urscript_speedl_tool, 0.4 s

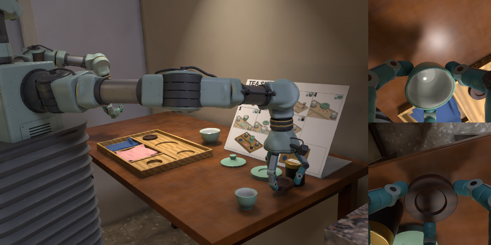R 244 400 860, 1 100 0, -98 1 19, 63, tips 0 -38 146, 35 21 146, -34 20 146. L -357 312 1556, 14 99 10, 81 -17 56, 47, tips 0 30 146, 27 -16 146, -29 -16 147. Base. Camera 442, -2 24 97, 100 7 0

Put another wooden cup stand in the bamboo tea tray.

speedl(in_tool([-0.004, 0.006, -0.013, 0.00, 0.00, 0.00]), a=5) # right
rq_move(169) # right
set_thumb([0.000, 0.000, 0.000]) # right
set_index([0.000, 0.000, 0.000]) # right
set_middle([0.000, 0.000, 0.000]) # right
speedl(in_tool([0.000, 0.000, 0.000, 0.00, 0.00, 0.00]), a=5) # left
rq_move(197) # left
set_thumb([0.000, 0.000, 0.000]) # left
set_index([0.000, 0.000, 0.000]) # left
set_middle([0.000, 0.000, 0.000]) # left
set_base([0.000, 0.000, 0.000])
